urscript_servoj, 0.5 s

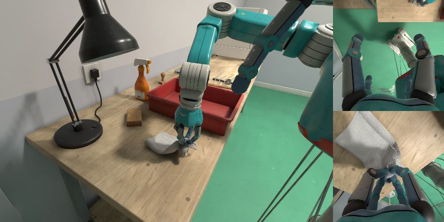R joints 88 66 -100 110 -88 65 109, 432 -283 69, 0 -2 -100, -64 76 -2, 5, tips 0 -8 123, 10 0 123, 0 10 123, -10 0 123. L joints 119 24 -76 70 -62 98 -16, 418 -29 362, 0 0 -100, 0 -100 0, 126, tips 0 73 123, 73 0 123, 0 -73 123, -73 0 123. Torso joints 472. Camera 610 115 422, -23 -83 -50, -97 24 5
servoj([1.5420, 1.1509, -1.7498, 1.9144, -1.5322, 1.1347, 1.9090]) # right
rq_move(245) # right
set_thumb([0.000, -0.008, 0.123]) # right
set_index([0.010, 0.000, 0.123]) # right
set_middle([0.000, 0.010, 0.123]) # right
set_ring([-0.010, 0.000, 0.123]) # right
servoj([2.0850, 0.4218, -1.3184, 1.2229, -1.0795, 1.7183, -0.2846]) # left
rq_move(0) # left
set_thumb([0.000, 0.073, 0.123]) # left
set_index([0.073, 0.000, 0.123]) # left
set_middle([0.000, -0.073, 0.123]) # left
set_ring([-0.073, 0.000, 0.123]) # left
set_torso([0.472])

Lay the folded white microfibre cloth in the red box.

servoj([1.6513, 1.2516, -1.6612, 1.7997, -1.3479, 1.3172, 1.6724]) # right
rq_move(255) # right
set_thumb([0.000, 0.026, 0.091]) # right
set_index([-0.031, 0.000, 0.076]) # right
set_middle([0.000, -0.032, 0.076]) # right
set_ring([0.031, 0.000, 0.077]) # right
